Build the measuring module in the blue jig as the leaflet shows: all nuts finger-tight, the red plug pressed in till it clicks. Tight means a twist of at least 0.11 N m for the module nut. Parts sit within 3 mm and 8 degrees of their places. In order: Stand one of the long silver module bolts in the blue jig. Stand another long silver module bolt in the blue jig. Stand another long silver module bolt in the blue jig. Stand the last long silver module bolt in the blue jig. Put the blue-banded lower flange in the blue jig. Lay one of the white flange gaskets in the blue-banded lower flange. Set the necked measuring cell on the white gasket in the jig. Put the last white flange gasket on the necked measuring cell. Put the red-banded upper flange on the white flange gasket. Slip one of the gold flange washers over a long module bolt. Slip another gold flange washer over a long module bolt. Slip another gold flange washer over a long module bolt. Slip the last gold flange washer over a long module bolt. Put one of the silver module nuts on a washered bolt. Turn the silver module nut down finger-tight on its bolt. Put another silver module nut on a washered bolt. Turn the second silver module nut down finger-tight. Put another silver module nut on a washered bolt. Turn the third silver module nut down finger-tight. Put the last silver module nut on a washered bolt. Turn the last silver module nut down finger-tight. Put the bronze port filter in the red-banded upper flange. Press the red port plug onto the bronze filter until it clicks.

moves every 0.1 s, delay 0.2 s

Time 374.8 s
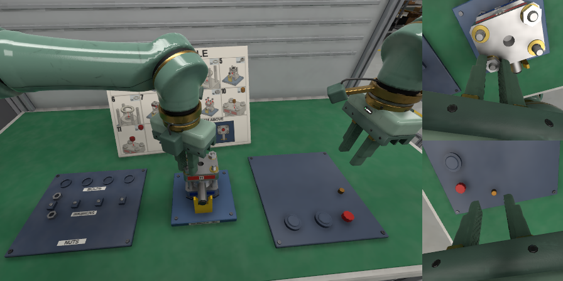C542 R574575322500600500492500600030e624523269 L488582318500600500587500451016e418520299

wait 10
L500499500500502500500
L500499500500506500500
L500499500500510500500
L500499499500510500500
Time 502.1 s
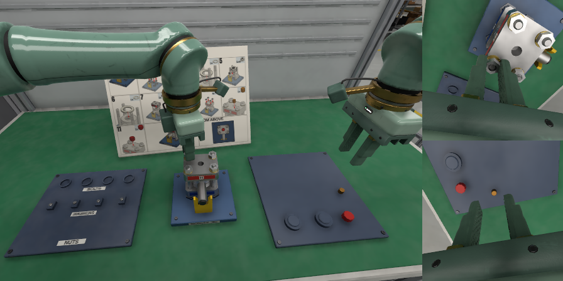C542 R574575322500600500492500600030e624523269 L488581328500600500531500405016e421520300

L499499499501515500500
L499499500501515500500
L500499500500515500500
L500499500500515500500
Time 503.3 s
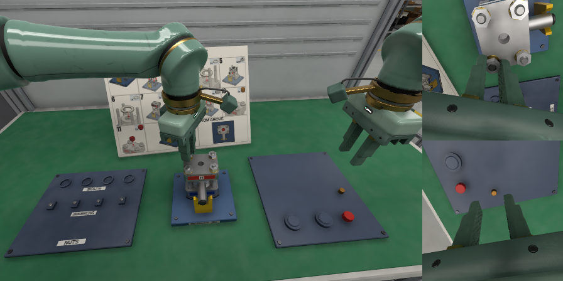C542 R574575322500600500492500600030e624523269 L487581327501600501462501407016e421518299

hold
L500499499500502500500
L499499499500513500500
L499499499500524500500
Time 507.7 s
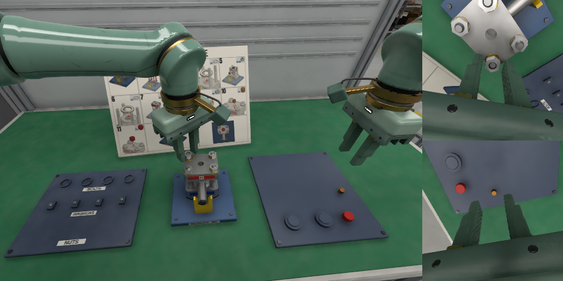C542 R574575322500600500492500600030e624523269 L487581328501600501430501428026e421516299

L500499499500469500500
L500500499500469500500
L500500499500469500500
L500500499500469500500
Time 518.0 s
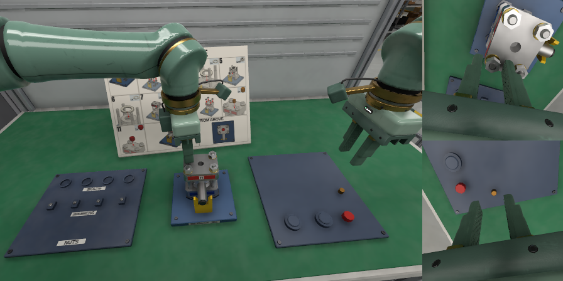C542 R574575322500600500492500600030e624523269 L487581327500600501527501404026e421518300

L500499499500469500500
L500499499501469500500
L500500499501469500500
L500500499500470500500
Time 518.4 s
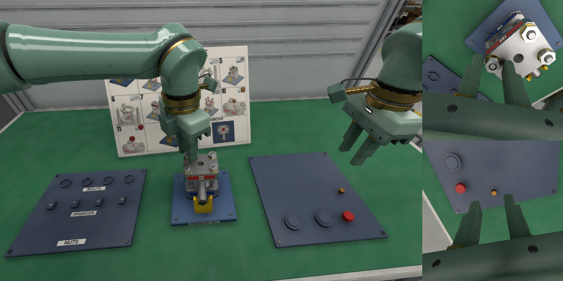C542 R574575322500600500492500600030e624523269 L488581327500600500567500426026e421520300

L500499500500470500500
L500499500500476500500
L500500499500488500500
hold
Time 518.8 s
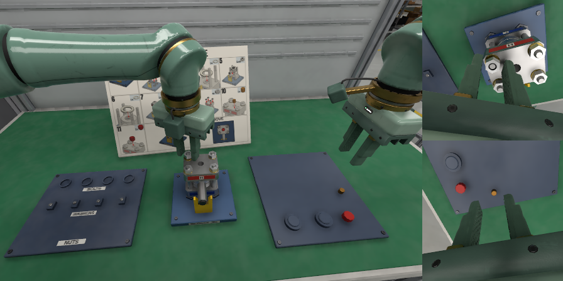C542 R574575322500600500492500600030e624523269 L488581328499600501593501463026e421521300

hold
hold
hold
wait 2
L499499500500500500495
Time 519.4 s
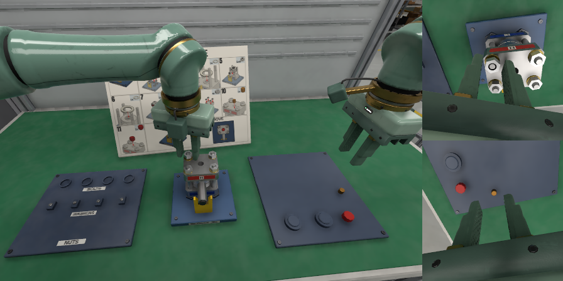C542 R574575322500600500492500600030e624523269 L488581328499600501596501473026e420522300

hold
L500499499500500500495
hold
L500500499500500500495
L500500500
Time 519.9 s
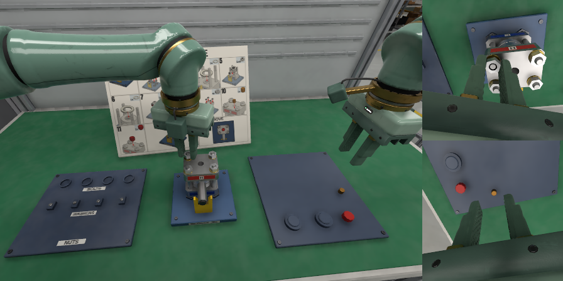C542 R574575322500600500492500600030e624523269 L488581328499600500596501473018e420521300

hold
hold
L500500500500500500495
hold
L500500499500500500504
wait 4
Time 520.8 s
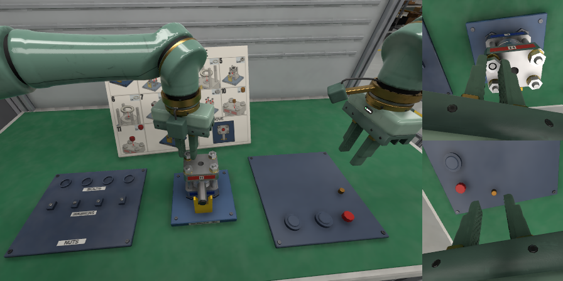C542 R574575322500600500492500600030e624523269 L488581328499600500596501473016e421521300

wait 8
L500500500500509500500
L499500500500525500500
L499500500500536500500
L500500500500539500500
L500500500500540500500
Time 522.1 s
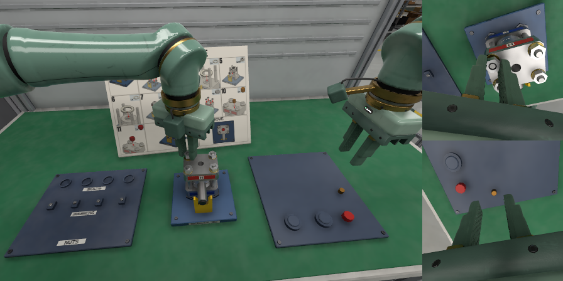C542 R574575322500600500492500600030e624523269 L488581328500600500587501451016e421521300

L500500499500540500500
L499500499500540500500
L499500500500540500500
L500500500500540500500
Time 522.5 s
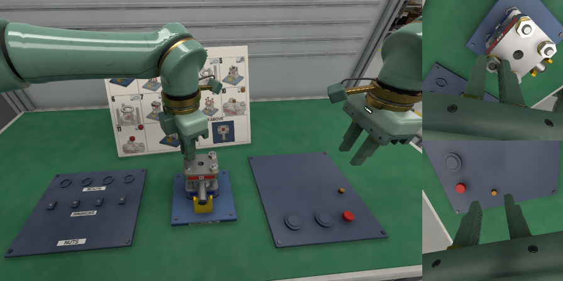C542 R574575322500600500492500600030e624523269 L487581327500600501545501411016e421519300

L500499499500540500500
L500499499500540500500
L500499500500539500500
L500499500500540500500
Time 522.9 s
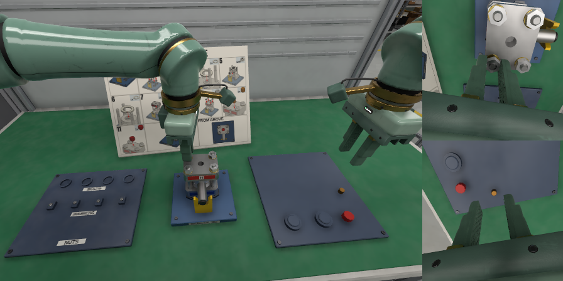C542 R574575322500600500492500600030e624523269 L487581328500600501486501401016e421517299

L500499500500540500500
L500499499500540500500
L500499499500540500500
L500499500500540500500
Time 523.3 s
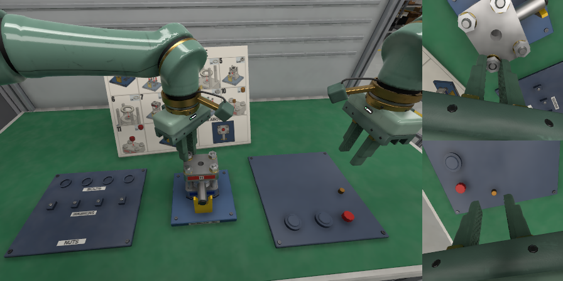C542 R574575322500600500492500600030e624523269 L487581328501600500433500426016e422516299

L500499500500540500500
L500499500500540500500
L500499499500540500500
L500499499500540500500
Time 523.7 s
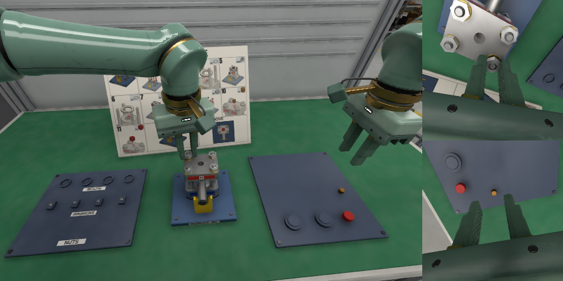C542 R574575322500600500492500600030e624523269 L487581328501600500403501476016e422515299

L500499499500531500500
L500499500500515500500
hold
hold
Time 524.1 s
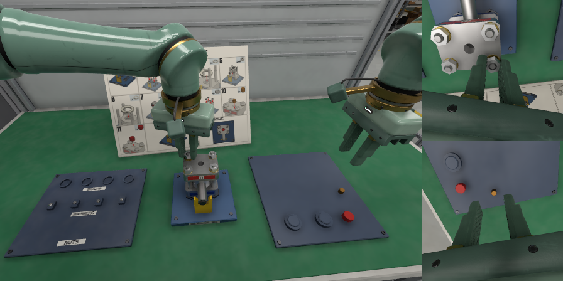C542 R574575322500600500492500600030e624523269 L487581328501600499403501526016e423514298

L500499499500500500515
L500499499500500500510
hold
L500500500
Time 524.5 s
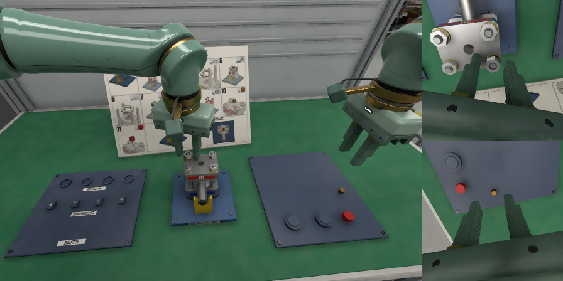C542 R574575322500600500492500600030e624523269 L487581328500600499404501527028e423514298

hold
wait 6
L500499499500493500500
L500499499500481500500
L499500499500472500500
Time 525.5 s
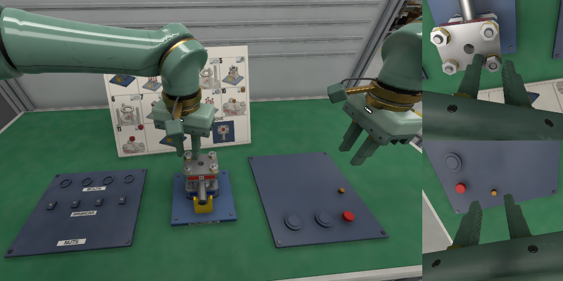C542 R574575322500600500492500600030e624523269 L487581328500600499403501526026e423514298

L499500499500469500500
L500500499500469500500
L501499499500469500500
L500499499500469500500
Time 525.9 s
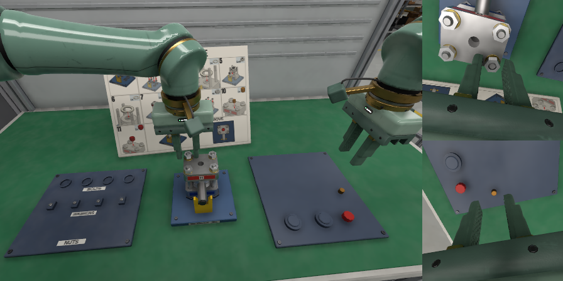C542 R574575322500600500492500600030e624523269 L487582328501600499401501485026e422514298

L500499499500469500500
L500500499500469500500
L500500500501469500500
L500499500501469500500
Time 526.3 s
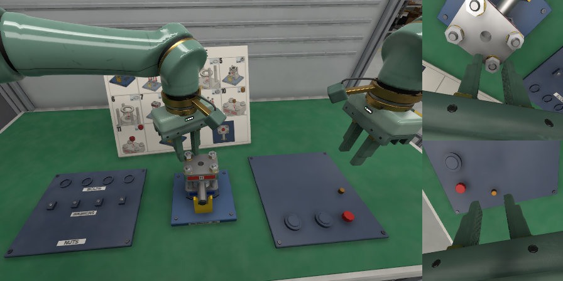C542 R574575322500600500492500600030e624523269 L487581328501600499418500442026e422515299

L500499500500470500500
L499500499500470500500
L499500499500469500500
L500499499500469500500
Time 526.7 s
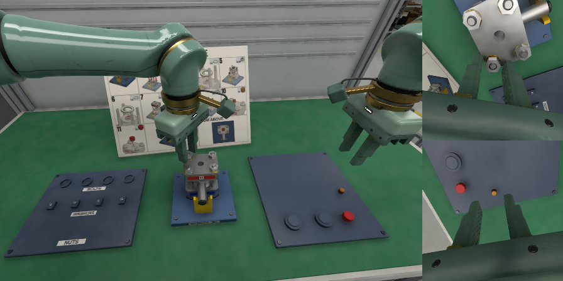C542 R574575322500600500492500600030e624523269 L487581328501600500453501412026e422516299

L500499499500469500500
L500500500500469500500
L500500500500469500500
L500499499500469500500
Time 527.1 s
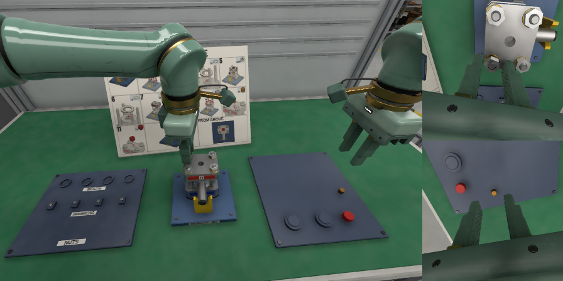C542 R574575322500600500492500600030e624523269 L487581327500600500497500400026e421517299

L500499499500469500500
L499500500500469500500
L499500500500469500500
L500500499500469500500
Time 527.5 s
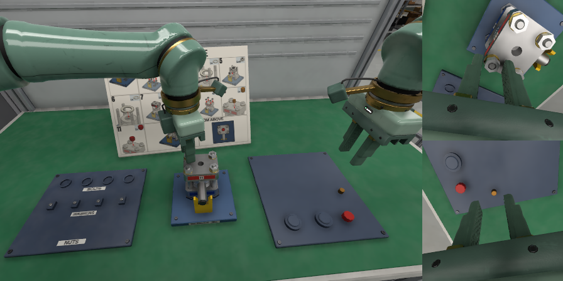C542 R574575322500600500492500600030e624523269 L487581327500600500543500410026e421518299

L501499499500470500500
L500499499500470500500
L500499499500469501500
L500500499500469501500
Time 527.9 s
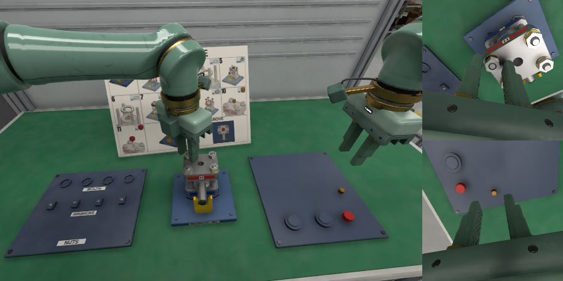C542 R574575322500600500492500600030e624523269 L488581327500600500578500438026e421519300

L501500500500476500500
L500500500501488500500
hold
hold
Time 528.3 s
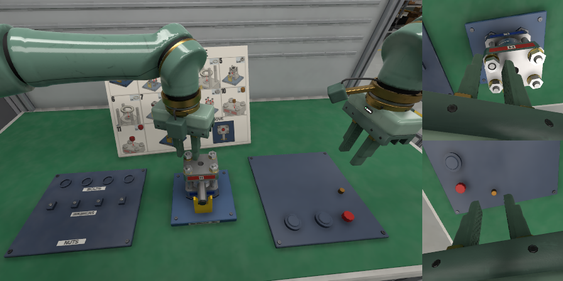C542 R574575322500600500492500600030e624523269 L488582328500600500596500473026e421521300

hold
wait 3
L500499500500500500495
hold
L500499499500500500495
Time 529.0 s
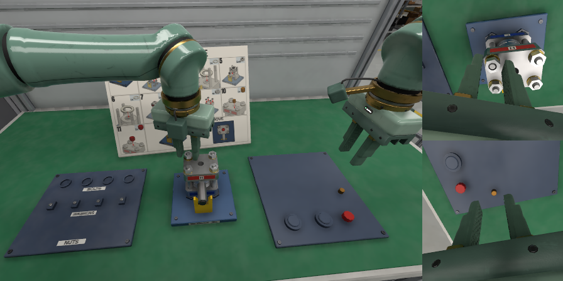C542 R574575322500600500492500600030e624523269 L488582328499600501596501473026e421521300

hold
L499500499500500500495
hold
L500500499500500500495
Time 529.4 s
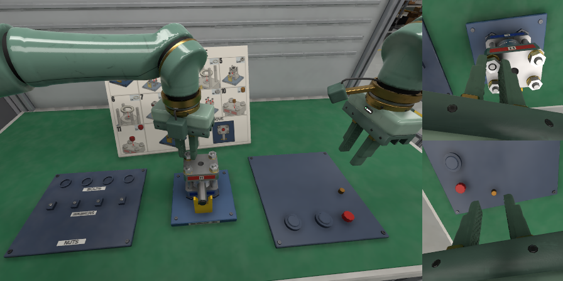C542 R574575322500600500492500600030e624523269 L488581328499600501596501473017e421521300

L500500499500500500504
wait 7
L500499500
hold
hold
hold
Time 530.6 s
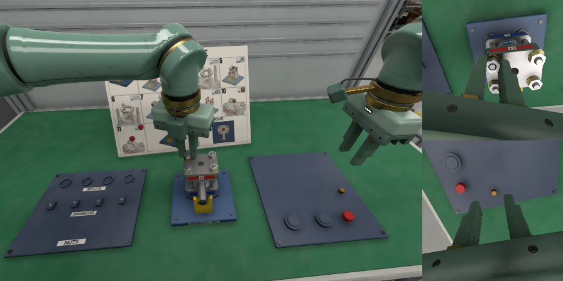C542 R574575322500600500492500600030e624523269 L488581328499600501596501473016e421521300

hold
L500499499500509500500
L500499499500525500500
L500499499500536500500
L500499499500540500500
L500499499500540500500
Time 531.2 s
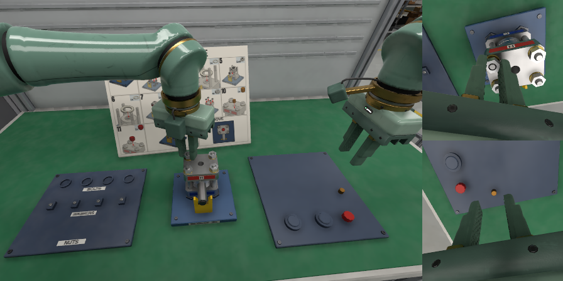C542 R574575322500600500492500600030e624523269 L488581328499600501590501457016e421520300

L500499499500540500500
L500499499500540500500
L500499499500540500500
L499499499500540500500
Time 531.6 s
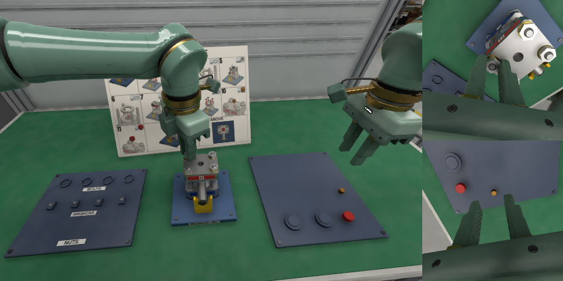C542 R574575322500600500492500600030e624523269 L488581327500600501551501414016e421518299

L499499499499540500500
L500499499499539500500
L500499499500540500500
L499499499500540500500
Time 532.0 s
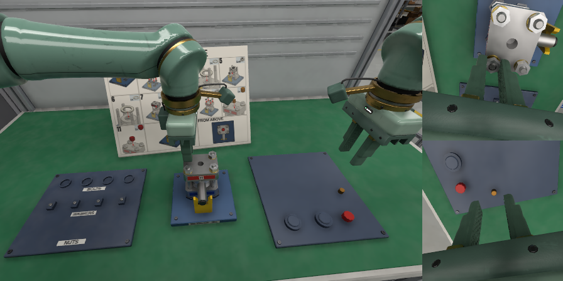C542 R574575322500600500492500600030e624523269 L487582327501600501493501400016e421517299

L499499499500540500500
L499499499500540500500
L500499499500540500500
L500499499500540500500
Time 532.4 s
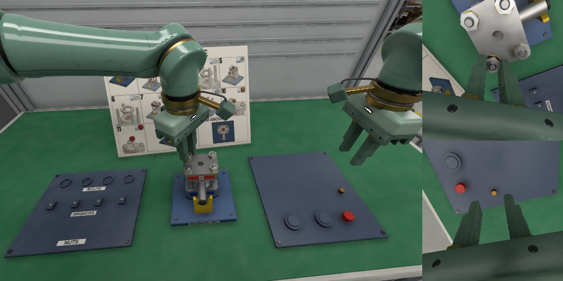C542 R574575322500600500492500600030e624523269 L487582328501600500438501421016e422515299

L500499500500540500500
L500499500500540500500
L500499499500540500500
L500499499500540500500
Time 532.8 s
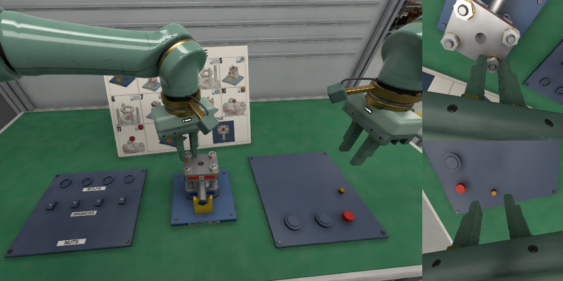C542 R574575322500600500492500600030e624523269 L487582328501600500405501470016e422514298

L499499500500531500500
L499499500500515500500
hold
L500499499
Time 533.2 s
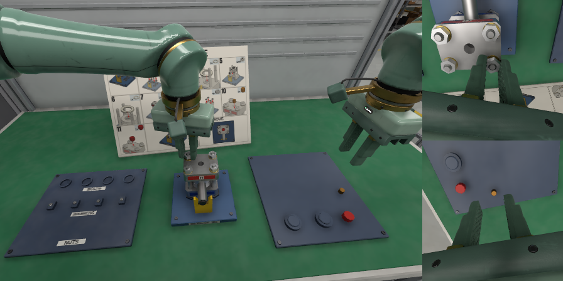C542 R574575322500600500492500600030e624523269 L487582328501600499403501524016e422513298

hold
L500499500500500500515
L500499500500500500510
hold
L500500499
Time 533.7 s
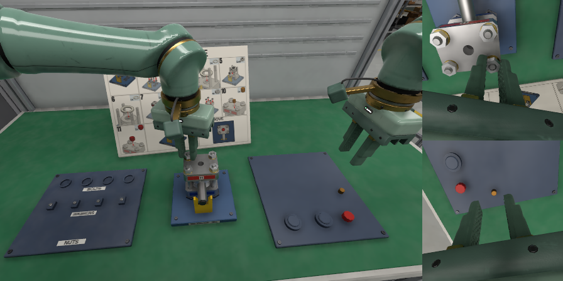C542 R574575322500600500492500600030e624523269 L487582328501600499404501527027e422513298

hold
hold
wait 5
L499499499500493500500
L499499499500481500500
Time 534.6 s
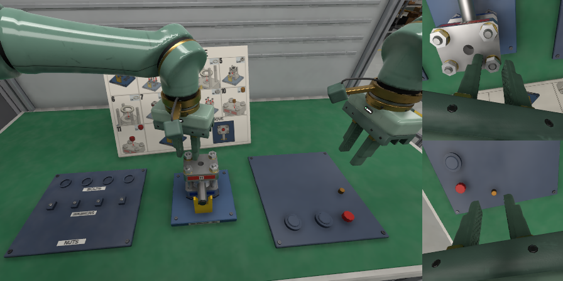C542 R574575322500600500492500600030e624523269 L487582328501600499404501527026e422513298

L500500499500472500500
L500500500500469500500
L500500500500469500500
L500499500500469500500
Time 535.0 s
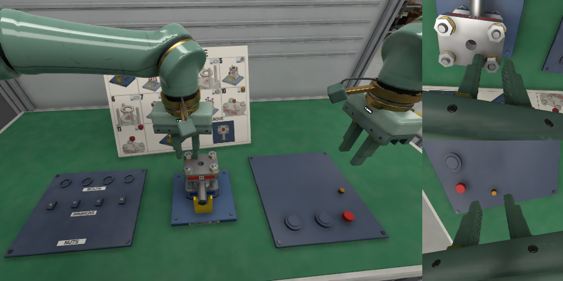C542 R574575322500600500492500600030e624523269 L487582328501600499400501497026e422514298

L500499500500469500500
L500499500500469500500
L500500499500469500500
L500500499501469500500
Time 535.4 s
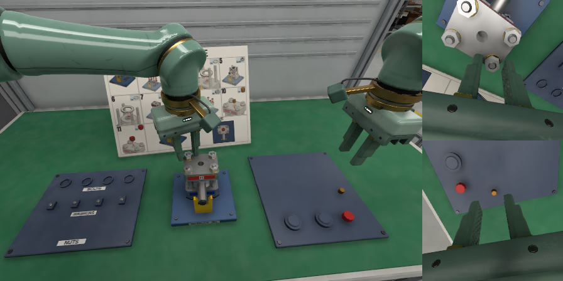C542 R574575322500600500492500600030e624523269 L487582328501600500412501452026e422515299

L500499499501470500500
L500499499500470500500
L500500500500469500500
L500500500500469500500
